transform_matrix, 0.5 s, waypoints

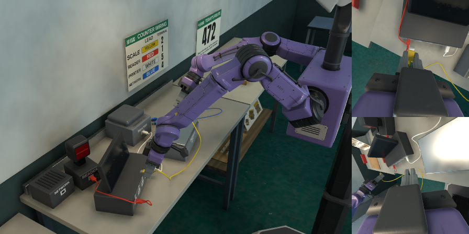R 594 207 259, 21 61 -77, 8 -79 -61, 3. L 493 573 189, 32 12 -94, 36 -93 1, 16. Base. Camera -75 1326 992, 44 -73 -52, -85 -52 1
right matrix: 0.974 0.076 0.211 0.594 -0.070 -0.792 0.607 0.207 0.213 -0.606 -0.766 0.259; gripper: 0.003
left matrix: 0.875 0.361 0.324 0.493 0.342 -0.933 0.115 0.573 0.343 0.010 -0.939 0.189; gripper: 0.016
base: 0.000 0.000 0.000

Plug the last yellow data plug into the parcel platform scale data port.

right matrix: 0.961 -0.015 0.277 0.593 -0.206 -0.710 0.674 0.188 0.186 -0.704 -0.685 0.246; gripper: 0.000
left matrix: 0.873 0.366 0.322 0.490 0.345 -0.931 0.123 0.579 0.345 0.003 -0.939 0.117; gripper: 0.000
